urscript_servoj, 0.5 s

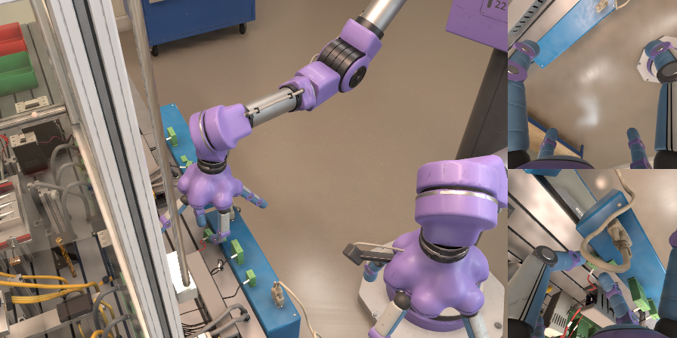R joints 39 10 62 44 -112 -40, 734 -365 41, 16 -2 -99, 31 95 3, 35, tips 0 -27 179, 146 0 157, 0 27 179, -146 0 158. L joints 71 -11 36 46 -139 136, 778 137 260, -1 7 -100, -28 -96 -6, 195, tips 0 110 179, 110 0 179, 0 -110 179, -110 0 179. Camera 1239 211 986, -54 -46 -71, -64 77 -1
servoj([0.6798, 0.1746, 1.0750, 0.7735, -1.9543, -0.7007]) # right
rq_move(210) # right
set_thumb([0.000, -0.027, 0.179]) # right
set_index([0.146, 0.000, 0.157]) # right
set_middle([0.000, 0.027, 0.179]) # right
set_ring([-0.146, 0.000, 0.158]) # right
servoj([1.2372, -0.1963, 0.6332, 0.7961, -2.4296, 2.3662]) # left
rq_move(0) # left
set_thumb([0.000, 0.110, 0.179]) # left
set_index([0.110, 0.000, 0.179]) # left
set_middle([0.000, -0.110, 0.179]) # left
set_ring([-0.110, 0.000, 0.179]) # left

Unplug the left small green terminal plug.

servoj([0.7017, 0.0815, 1.2258, 0.6943, -2.1411, -0.5040]) # right
rq_move(209) # right
set_index([0.146, 0.000, 0.158]) # right
set_ring([-0.145, 0.000, 0.158]) # right
servoj([1.2375, -0.1962, 0.6325, 0.7952, -2.4283, 2.3652]) # left
